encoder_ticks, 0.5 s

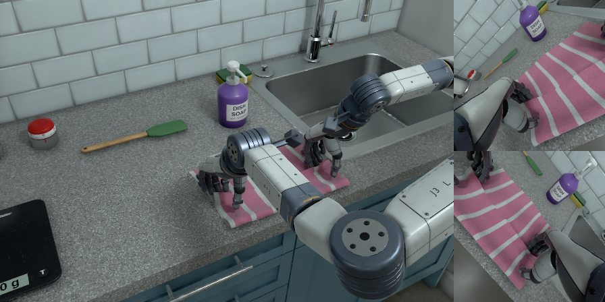R joints 71 -19 -90 67 -131 81 -107, 384 211 25, -21 -6 -98, 94 27 -22, 40, tips 15 19 124, 21 74 125, 4 74 126, -12 75 121, -28 77 109. L joints -24 71 19 98 71 -53 2, 399 439 28, -5 1 -100, -100 1 5, 40, tips 15 -19 124, 21 -74 126, 4 -75 125, -12 -75 122, -28 -77 109. Torso joints 639. Camera -153 733 659, 69 -36 -63, -46 -89 1
2861,1832,1023,2812,553,2967,827,40,15,19,124,21,74,125,4,74,126,-12,75,121,-28,77,109,1779,2861,2261,3164,2855,1449,2069,40,15,-19,124,21,-74,126,4,-75,125,-12,-75,122,-28,-77,109,639

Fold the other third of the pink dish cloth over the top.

2863,1847,1000,2852,507,2954,869,40,15,19,124,21,74,125,4,74,126,-12,75,121,-27,77,109,1799,2865,2237,3159,2847,1464,2082,40,15,-19,124,21,-74,126,4,-75,125,-12,-74,121,-28,-77,109,639
